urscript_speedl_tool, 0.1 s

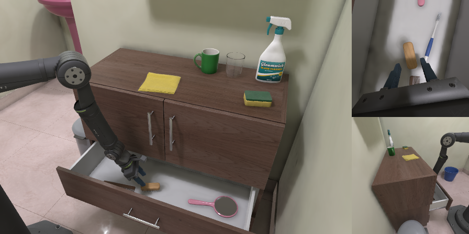R -155 954 803, 47 88 4, 7 1 -100, 53. Camera 1042, 0 59 81, 100 0 0

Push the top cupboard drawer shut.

speedl(in_tool([0.021, 0.032, -0.234, 0.21, 0.05, -0.30]), a=5)
rq_move(153)
